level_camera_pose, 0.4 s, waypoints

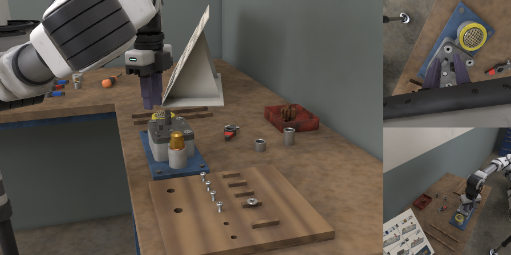R -96 269 866, 0 100 0, 51 0 86, 24. Base. Camera 383, -1 36 93, 100 3 0
R476567467500600500551500586024 B500500500

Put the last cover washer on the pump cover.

R495564433500600500523500597024
